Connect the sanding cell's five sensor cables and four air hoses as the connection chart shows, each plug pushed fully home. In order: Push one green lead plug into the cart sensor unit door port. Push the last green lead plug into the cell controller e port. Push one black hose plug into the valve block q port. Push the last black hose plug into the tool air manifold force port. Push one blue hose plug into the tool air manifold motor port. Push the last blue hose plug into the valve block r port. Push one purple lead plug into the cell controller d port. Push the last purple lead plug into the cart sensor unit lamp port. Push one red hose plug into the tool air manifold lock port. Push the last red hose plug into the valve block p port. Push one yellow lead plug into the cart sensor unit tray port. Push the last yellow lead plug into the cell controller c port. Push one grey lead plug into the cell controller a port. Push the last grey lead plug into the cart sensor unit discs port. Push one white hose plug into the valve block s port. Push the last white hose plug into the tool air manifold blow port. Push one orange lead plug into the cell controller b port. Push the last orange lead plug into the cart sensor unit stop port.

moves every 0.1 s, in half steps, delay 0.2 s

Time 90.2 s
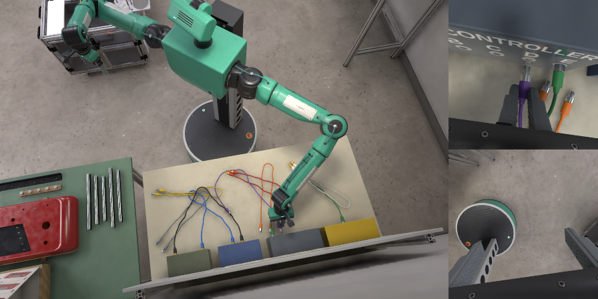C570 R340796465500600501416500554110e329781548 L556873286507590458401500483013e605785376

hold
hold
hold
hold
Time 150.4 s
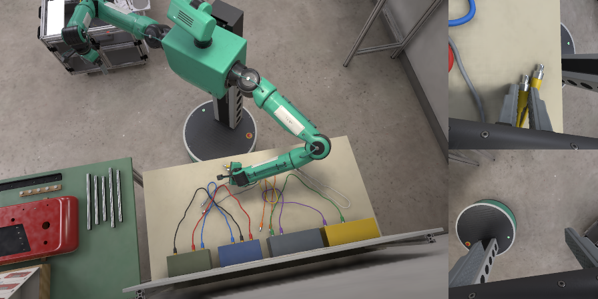C570 R340797465500600501416500554110e329781548 L497884361475587542510459591014e589792358

L501502497496500500497
L499502489488500502500
L499500482481500503500
L499500478479500503500
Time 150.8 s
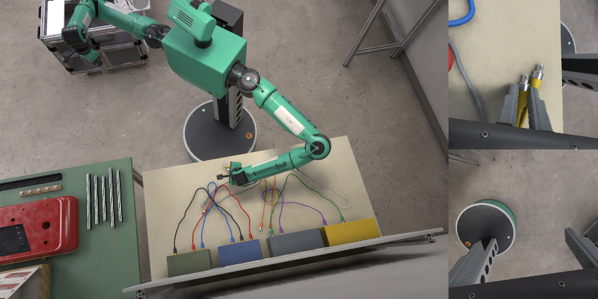C570 R340797465500600501416500554110e329781548 L496884360475588539510462592014e590792358

L499500482483498502509
hold
hold
hold
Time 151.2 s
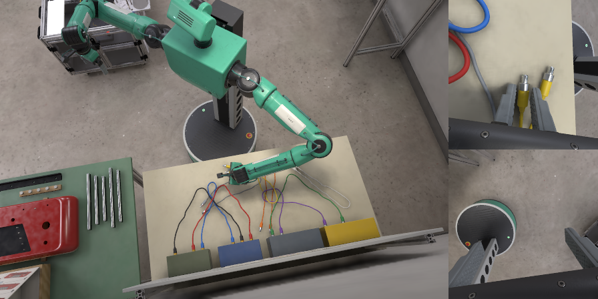C570 R340797465500600501416500554110e329781548 L496885357473592530510472596023e591791359

L503500501491500500500
L505506502476500502500
L508508502467500502500
L508508502467500502500
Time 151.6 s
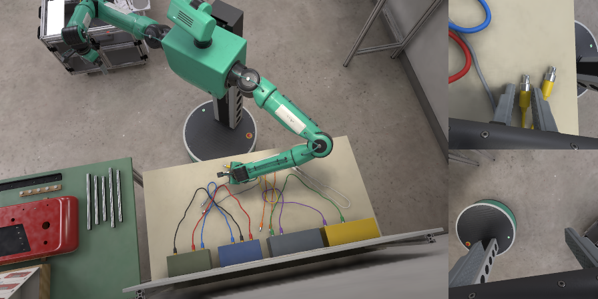C570 R340797465500600501416500554110e329781548 L496885357472594521511481598023e592791361

L505506502474500503500
L505504502488500502500
L504504503496500500500
hold
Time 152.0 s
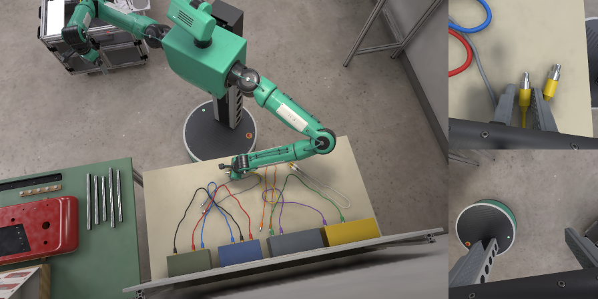C570 R340797465500600501416500554110e329781548 L497886357470595504511500599023e595790363

hold
L504504503500500500477
hold
hold
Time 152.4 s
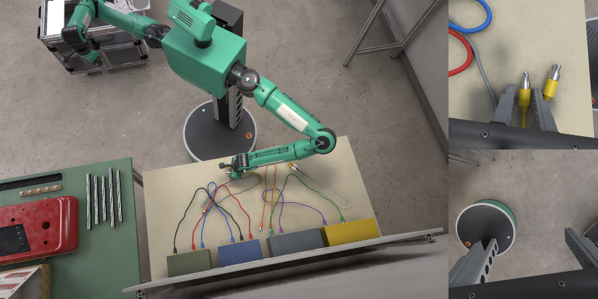C570 R340797465500600501416500554110e329781548 L497886358470595503511500599016e595790364

L503504496
L503500496
L503490496
L504474500
